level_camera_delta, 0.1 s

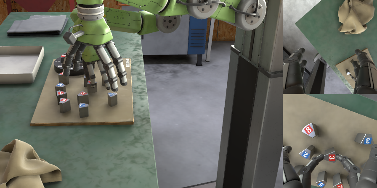R -165 675 1381, 10 99 4, 37 0 -93, 126, tips 18 -98 131, 18 104 128, -18 23 148, -18 -23 148. L -113 439 921, 0 100 0, -84 0 54, 126, tips 18 74 147, 18 -74 147, -18 -74 147, -18 74 147. Base. Camera 739, 0 47 88, 100 -1 0

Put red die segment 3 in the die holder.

R493463517500479500500t500500500i500500500m500482494r500518494 L500500500 B500500500
